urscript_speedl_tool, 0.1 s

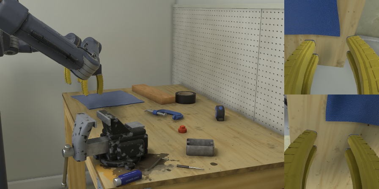R -257 442 1836, -1 100 -1, 92 1 40, 53. L -402 442 2126, 0 100 -1, -84 0 -54, 53. Camera 531, 0 24 97, 100 1 0

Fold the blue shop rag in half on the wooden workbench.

speedl(in_tool([0.049, -0.003, 0.014, -0.07, 0.03, -0.12]), a=5) # right
rq_move(135) # right
speedl(in_tool([-0.027, 0.010, 0.019, -0.01, 0.00, 0.22]), a=5) # left
rq_move(134) # left
